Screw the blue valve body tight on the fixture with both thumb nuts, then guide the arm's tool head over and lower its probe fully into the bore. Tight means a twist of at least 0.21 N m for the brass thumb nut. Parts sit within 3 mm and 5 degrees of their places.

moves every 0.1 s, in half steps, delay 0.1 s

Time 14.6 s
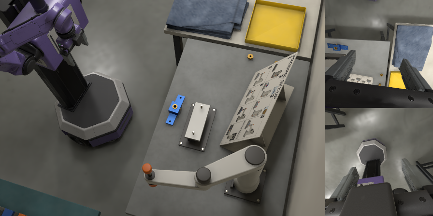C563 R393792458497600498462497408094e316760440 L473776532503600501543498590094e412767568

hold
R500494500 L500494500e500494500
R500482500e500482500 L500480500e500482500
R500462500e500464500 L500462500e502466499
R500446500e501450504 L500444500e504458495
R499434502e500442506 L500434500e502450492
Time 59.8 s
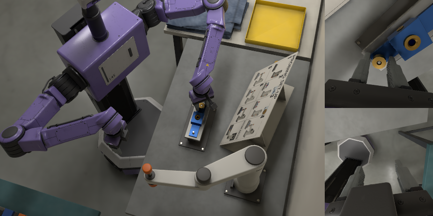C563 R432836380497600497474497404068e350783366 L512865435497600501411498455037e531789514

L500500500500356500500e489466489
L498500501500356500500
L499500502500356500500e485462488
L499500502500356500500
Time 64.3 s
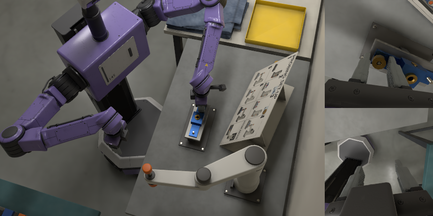C563 R432836380497600497474497404068e350783366 L513865434497600498490498401035e528781512

L499500502500598500500e509528507
L499500502500584500500
L499500502500566500500
L499500502500552500500
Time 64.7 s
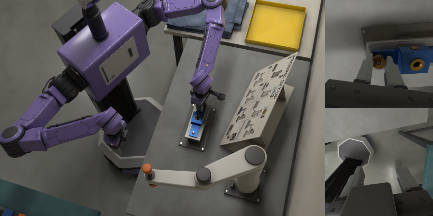C563 R432836380497600497474497404068e350783366 L512866434497600499441498419027e530786513

L499500502500546500500
L501500502500546500500e505516505
L501500502500546500500
L501498502500546500500
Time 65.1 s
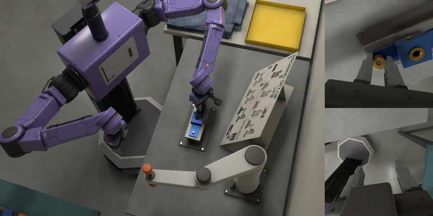C563 R432836380497600497474497404068e350783366 L512866434497600500420498440027e531788514

L501498502500546500500
L501500502500546500500
L501500504500544500500
L501500502500536500500
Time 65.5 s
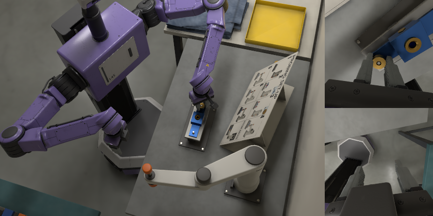C563 R432836380497600497474497404068e350783366 L512866435497600501407497463027e531790514

L501500502500526500500
L502500501500520500500e502510501
L502500501500516500500
L502500501500516500500
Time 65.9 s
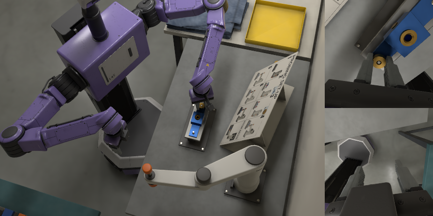C563 R432836380497600497474497404068e350783366 L512866435497600502402497481026e531791515

L502500501500516500500
L502498501500516500500
L502498501500516500500
L500500500500498500500
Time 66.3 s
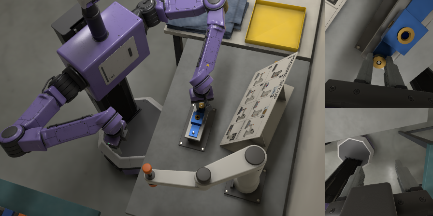C563 R432836380497600497474497404068e350783366 L512866435497600502401497488026e532792515

hold
hold
hold
L500500500500496500500
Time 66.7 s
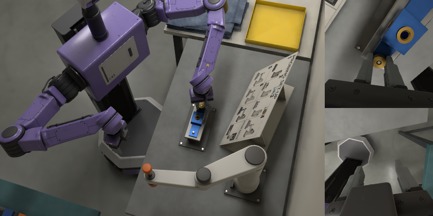C563 R432836380497600497474497404068e350783366 L512866435497600502401497489026e532792515

L500500500500496500515
L500500500500498500514
L500500500500498500500
hold
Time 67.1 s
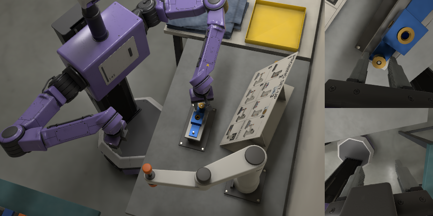C563 R432836380497600497474497404068e350783366 L512866435497600502401497487040e532791515

L500494500
L500472500
L507450504500498500500
L522434517500494500500
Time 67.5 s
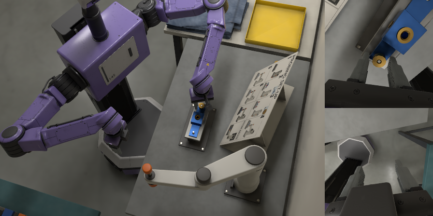C563 R432836380497600497474497404068e350783366 L512863435497600502401497487040e531791515

L545428533500488500504
L572424553500482500500e494484573
L595424568500476500500e493492585
L612428576500470500500e491498587
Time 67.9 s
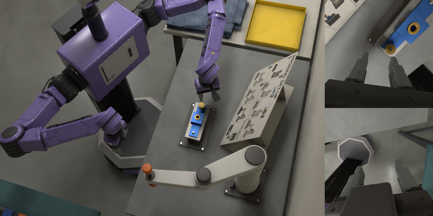C563 R432836380497600497474497404068e350783366 L520851441497600501402498480044e531786522

L619436580502466501500e488500582
L620442585502462501500
L619444587502460501500
L621446587502460499505
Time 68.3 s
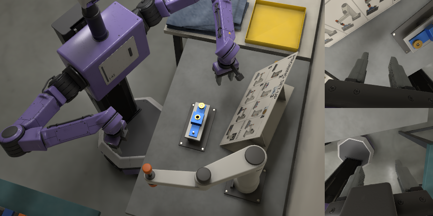C563 R432836380497600497474497404068e350783366 L542839456496600500409497458044e528786539

L624450586502458499504
L627450583502458499500
L629452581502458501500
L631452582500460500500e497496503
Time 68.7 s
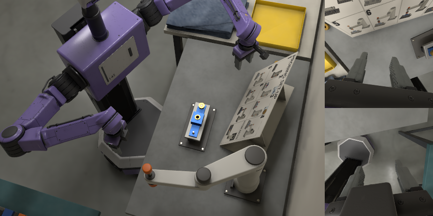C563 R432836380497600497474497404068e350783366 L560831468496600500420497440048e526786544

L630454586501462498500e502498492
L629456588501464498500
L625460588502466499500
L619466587502470499500
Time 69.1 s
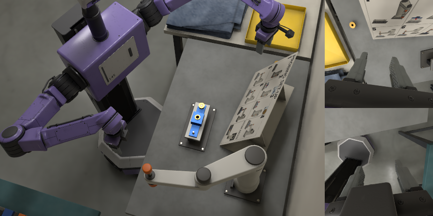C563 R432836380497600497474497404068e350783366 L585823483496600499437496423048e527785542

L611472580502474499500
L593478567501480498500
L576484554501486498500
L554494538
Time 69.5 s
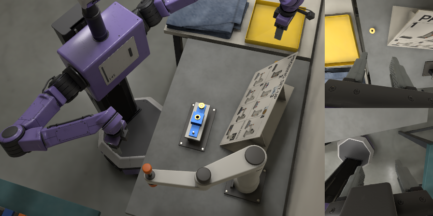C563 R432836380497600497474497404068e350783366 L600819494495600498446496416048e528783535

L537500525
L520504512503500497500
hold
hold
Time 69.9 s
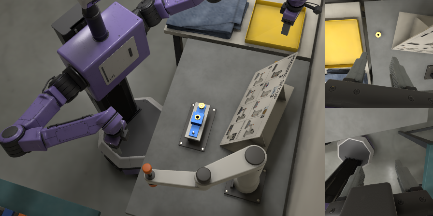C563 R432836380497600497474497404068e350783366 L606819498497600499448497415048e529783528

hold
L501530498
L503562497
L503592497
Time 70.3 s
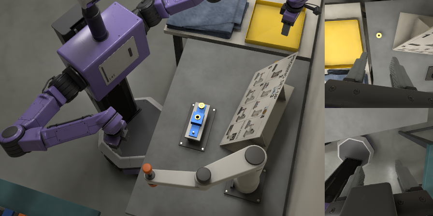C563 R432836380497600497474497404068e350783366 L606823498497600500448498415048e530785529

L503604497
L503610497e505544526
L503612497
L502614499
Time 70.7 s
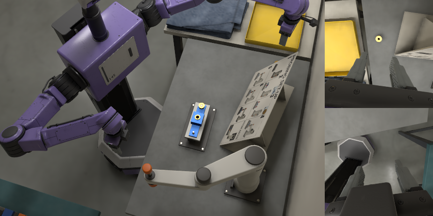C563 R432836380497600497474497404068e350783366 L607841497497600500448498415048e531791533

L499614502
L499612502
L500610500
L500604500
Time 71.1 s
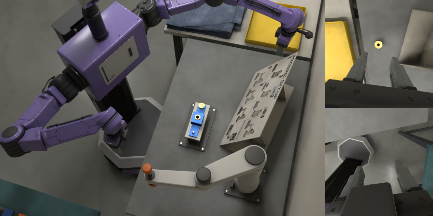C563 R432836380497600497474497404068e350783366 L607858497497600500448498415048e531796534

L500596500
L499582502
L499566502
L498548499
